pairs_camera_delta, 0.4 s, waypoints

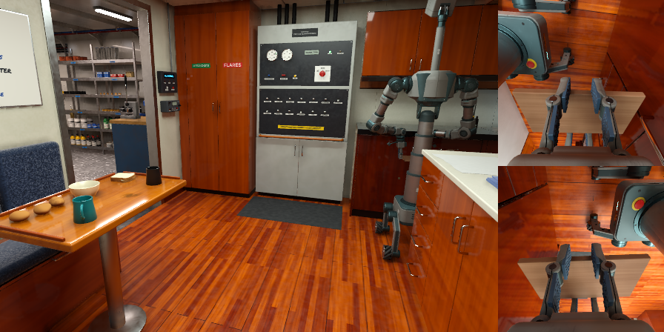R 1454 -71 2587, -11 95 28, -24 24 -94, 30. L 1311 -79 2620, 10 97 23, 24 -25 94, 30. Base. Camera 1270, 0 -97 -25

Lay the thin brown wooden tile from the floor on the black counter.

R: position x=-10 y=-9 z=-1 rotation rx=-0.1 ry=-0.3 rz=+1.5 grip=+1 | L: position x=+10 y=-7 z=-6 rotation rx=-0.7 ry=+1.0 rz=-1.8 | base forward=+0 left=+0 turn_left=+0.0
